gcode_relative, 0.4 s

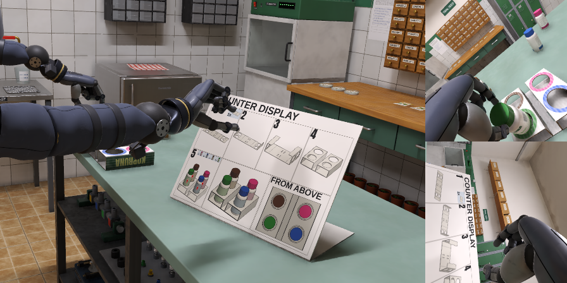R 594 -122 271, 92 18 -34, 5 82 56, 20, tips 15 22 124, 15 71 125, 6 43 74, -10 40 66, -21 39 59. L 302 435 149, 29 8 -95, -92 -23 -30, 23, tips 14 -20 124, 15 -71 125, 7 -45 63, -10 -43 56, -22 -42 51. Base. Camera 346 -1075 510, 21 94 -29, 98 -20 6

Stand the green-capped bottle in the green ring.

T1 G91 G1 X0.0 Y0.0 Z0.0 A0.0 B0.0 C0.0 S19.7
T2 G91 G1 X26.9 Y7.6 Z-8.6 A-4.1 B14.7 C-0.1 S7.3
